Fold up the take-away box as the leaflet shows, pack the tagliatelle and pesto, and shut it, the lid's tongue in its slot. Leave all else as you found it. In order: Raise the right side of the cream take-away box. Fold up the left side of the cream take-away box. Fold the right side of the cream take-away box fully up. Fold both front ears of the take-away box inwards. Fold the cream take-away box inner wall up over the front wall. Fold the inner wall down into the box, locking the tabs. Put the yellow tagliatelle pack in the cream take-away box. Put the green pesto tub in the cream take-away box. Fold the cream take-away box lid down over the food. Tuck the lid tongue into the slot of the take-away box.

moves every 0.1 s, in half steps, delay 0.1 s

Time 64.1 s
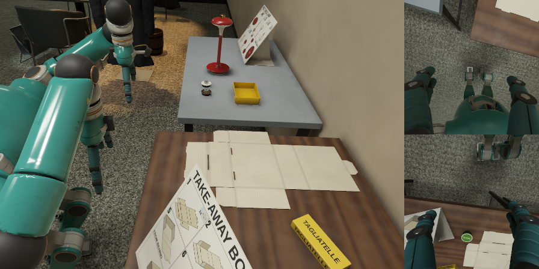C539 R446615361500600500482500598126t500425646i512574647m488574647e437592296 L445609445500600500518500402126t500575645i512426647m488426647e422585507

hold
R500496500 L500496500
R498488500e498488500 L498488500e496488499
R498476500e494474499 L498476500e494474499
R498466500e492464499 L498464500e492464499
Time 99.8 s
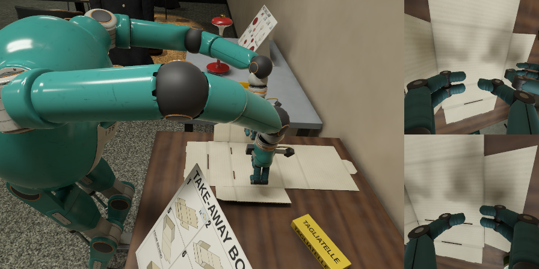C539 R548647386501598521498521402024t500480629i512521632m488521632e494552341 L549640420499596471499471404018t500518629i512483631m488482631e499584493

R497518403508500501500t500495500i500504499m500504499e481514431 L500550484522500499500
R497528403506500501500i500504500 L500554488520500499500
R498520439 L499534494512500500500
L500510498
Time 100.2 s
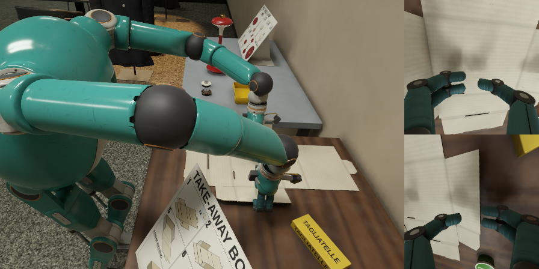C539 R548650366501597526498526403033t500475629i512524630m488524631e490554326 L549651417500599485499485401018t500518629i512483631m488482631e500586483

hold
R500504502500500500500
hold
hold
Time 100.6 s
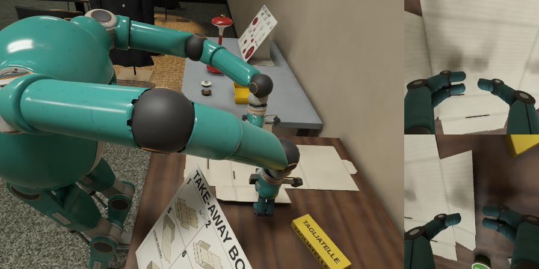C539 R548650366501597526498526403034t500474629i512525631m488525631e490555324 L549651417500599486499486401018t500518629i512483631m488482631e501586482

hold
R505516507 L504526503
R511532512500498502500 L506550503
R508534517 L504554503
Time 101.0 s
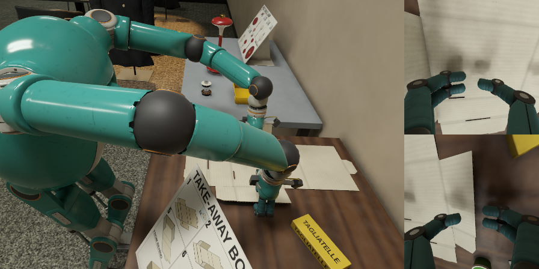C539 R549653367500597526499526403034t500474629i512525631m488525631e490556325 L550654418500599486499486401018t500518629i512483631m488482631e500587481

R505522523 L502538502
R500512526 L500522502
R501508524t500501500i500499500m500499500 Li500498502
R504494515
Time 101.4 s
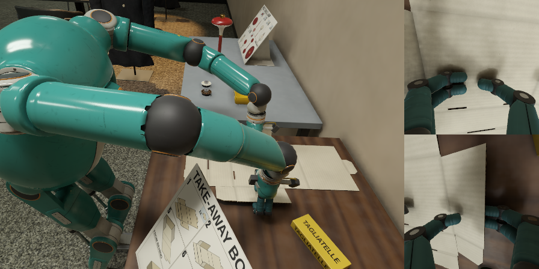C539 R549657372500597526499526403034t500474629i512525631m488525631e492560329 L550659418500599486499486401016t500518629i512485628m488485628e500591480

R507480509t500503500i500497500m500497500 Li500496504m500497504
R507466509508500499500i500498499m500498499 Lm500496504
R506460513516500498500t500505498i500497498m500497498 Li500495505m500496505
R505458519522500499500t500506498i500495498m500495498 Lm500495505
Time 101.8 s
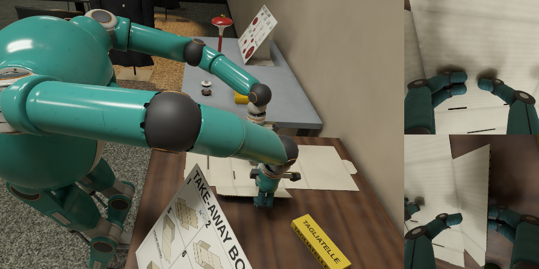C539 R550652374500596529499529404030t500477629i512524631m488524631e492559329 L550659418500599486499486401016t500518629i512485628m488485628e500591480

R504460527524500499500t500504498i500496498m500496498 Li500494505m500495505
R505464535524500499500t500503499i500496498m500496498 Li500494505m500495505
R504472545520500501500t500502499i500496498m500496498e500502500 Li500494505m500494505
R505484555512500502500t500504499i500494498m500494498e507498519 Li500494505m500494505
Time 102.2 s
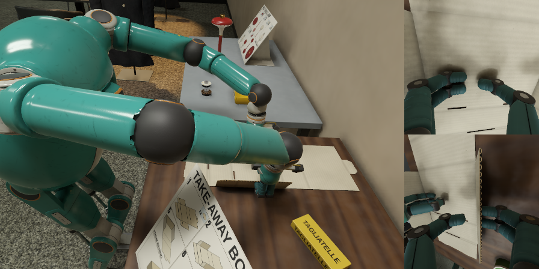C539 R550644381501589545499545411023t500482627i512522630m488522630e490559324 L550659418500599487499487401017t500518629i512484629m488484629e500591480

R503494563 Li500494505m500494505e498504502
R499512563500500500500t500503500i500494499 Li500494505m500495505
R501516555t500501501i500497500m500497500 Lm500494505
R499502522t500498502i500499501m500500501 Li500493505m500494505
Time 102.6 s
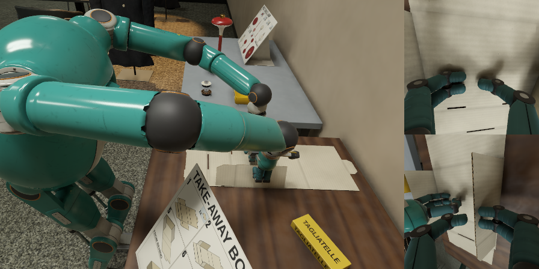C539 R550643394501588548499548412015t500485626i512518629m488517628e492559330 L550659418500599487499487401018t500518629i512483630m488483630e500590479

R502476488t500499501i500499501m500500501 Lm500494506
R502460468t500500501i500498500m500499500 L498510502
R500460468t500496501i500501501m500502501 L495490507496504499500i500492505m500493506
R493468479492500501500i500502501 L482446526487526494500
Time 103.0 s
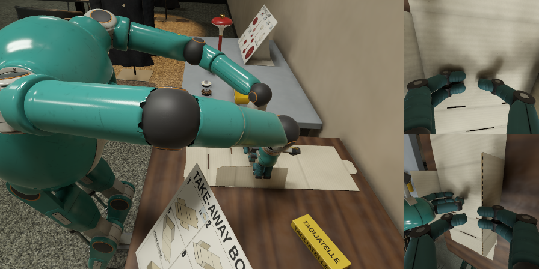C539 R550638391501588548499548412015t500484628i512517629m488517629e492557329 L550658418500599486498486401019t500519629i512482632m488482632e500590479

R483476490486500500500t500494501i500505501m500504501 L470402544477550489500t500501500m500495502
R477482493484500500500i500503501 L467392552472562486500i500503497m500502497
R473492488482500502500t500496501i500504501m500504501 L469416548474566484500t500502500i500504496m500503495e473474595
R472496484482500502500i500502500 L476440545485578480500e476476569
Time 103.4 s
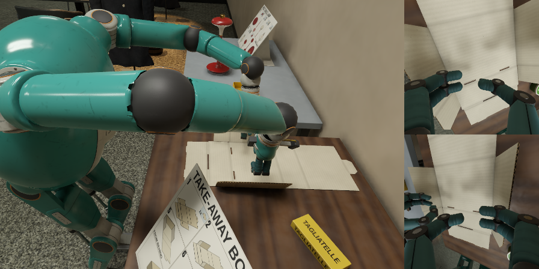C539 R546633388501592540499540408025t500479629i512520631m488520630e490549328 L544640426501596470462473412024t500519629i512478634m488478634e497585499

R468498483484500502500t500497500i500503499m500503500 L479458548497588475500t500503500i500500498m500500497
R465504479486500502500i500502500m500502500 L479472548506594473500m500499499
R463506475486500500500t500497500i500503500m500503500 L480478546506596471500t500503501i500498500m500498500
R458512466486500500500 L478484541506596471500t500502500i500498500
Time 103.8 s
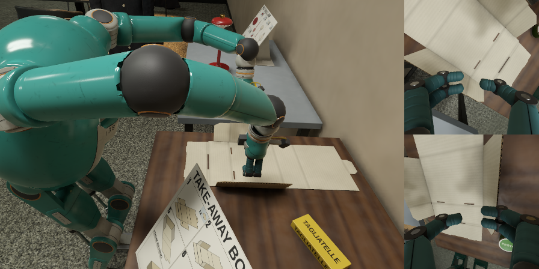C539 R539633384500596528499528404030t500476629i512523630m488523631e487542328 L540631436499595469412485456026t500522629i512479631m488479630e493580511

R455518463486500500500t500498500i500503500m500502500e485486480 L479490535504592470500t500502500i500498500m500498500
R458518468488500500500i500502500e487498474 L481498524500576474500e484494530
R465518473492500501500t500498500m500501500e491504477 L484506516497562479500t500502500m500498500
R472516480494500501500i500501500m500501500e492500485 L486506512495556481500t500501500i500499500
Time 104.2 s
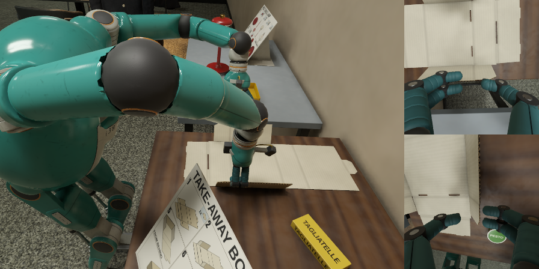C539 R530637376501598519499519402035t500474629i512526631m488525631e484538324 L535629443501596470401506516029t500524629i512477631m488477630e489579518

R474520482494498501500e496506487 L486510510492556483500t500501500i500498500m500498500
R482514487e497508490 L486516512494554483500t500501500
R496498497498500500500e499500496 L489508509493554481500
L485516508493554481500t500501500m500499500
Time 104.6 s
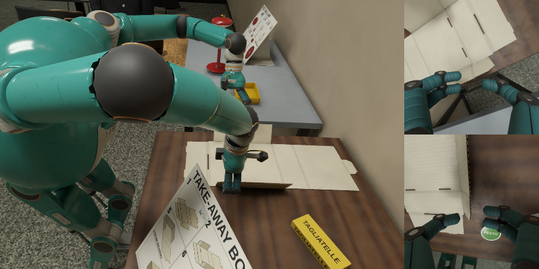C539 R526639373500599516499516401037t500472629i512526631m488526631e482539321 L532631445501594466418520553032t500525629i512475631m488476631e486581523

L487516506493556479500t500502500i500499500m500499500
L481530505493566475500
L481526505490576468500i500498500m500498500
L481532505489580464500i500499500m500499500
